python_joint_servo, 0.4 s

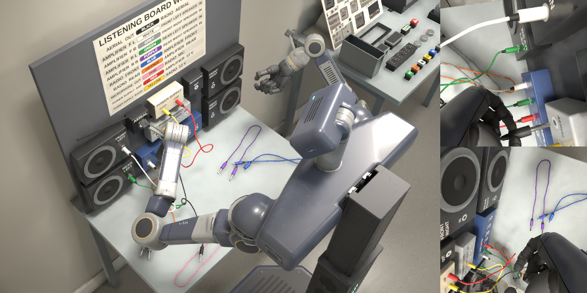R joints 66 61 -43 99 96 -100 134, 478 -241 380, 38 92 -10, 9 -14 -99, 12, tips 17 27 107, 17 66 108, 6 43 74, -10 40 66, -21 39 60. L joints 29 68 -72 89 53 -86 165, 585 67 220, 51 -64 -57, 4 -64 77, 1, tips 17 -34 107, 18 -56 109, 7 -45 62, -10 -43 55, -22 -42 50. Torso joints 570. Base. Camera -272 718 1571, 42 -45 -79, -71 -70 2
right.servo_j([1.156, 1.068, -0.756, 1.733, 1.670, -1.739, 2.338])
right.gripper.move(0.012)
right.move_thumb(0.017, 0.027, 0.107)
right.move_index(0.017, 0.066, 0.108)
right.move_middle(0.006, 0.043, 0.074)
right.move_ring(-0.010, 0.040, 0.066)
right.move_little(-0.021, 0.039, 0.060)
left.servo_j([0.509, 1.178, -1.258, 1.556, 0.922, -1.504, 2.877])
left.gripper.move(0.001)
left.move_thumb(0.017, -0.034, 0.107)
left.move_index(0.018, -0.056, 0.109)
left.move_middle(0.007, -0.045, 0.062)
left.move_ring(-0.010, -0.043, 0.055)
left.move_little(-0.022, -0.042, 0.050)
torso.move(0.570)
base.move(0.000, 0.000, 0.000)

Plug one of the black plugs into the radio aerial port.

right.move_thumb(0.018, 0.028, 0.107)
right.move_ring(-0.010, 0.040, 0.065)
right.move_little(-0.022, 0.040, 0.059)
left.servo_j([0.478, 1.192, -1.240, 1.481, 0.930, -1.483, 2.837])
left.gripper.move(0.000)
left.move_thumb(0.018, -0.044, 0.102)
left.move_index(0.020, -0.045, 0.102)
left.move_middle(0.007, -0.045, 0.063)
left.move_ring(-0.011, -0.043, 0.056)
left.move_little(-0.021, -0.042, 0.051)
